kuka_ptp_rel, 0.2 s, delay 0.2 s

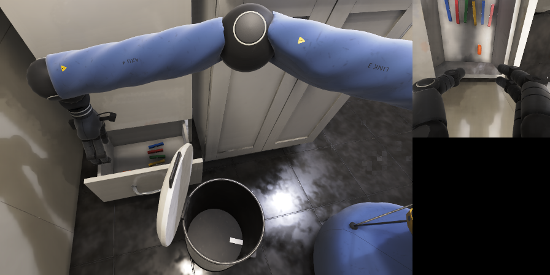R joints 98 32 -136 35 -68 43 7, 976 -623 204, 0 9 -100, 0 100 9, 68, tips 0 -46 176, 15 45 178, -15 45 178. Torso joints 133. Camera 739 -157 859, -17 -55 -82, -97 23 5

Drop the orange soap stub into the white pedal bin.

PTP_REL {A1 -0.86, A2 0.74, A3 1.04, A4 0.81, A5 0.81, A6 -1.27, A7 0.44}
GRIP(68.1)
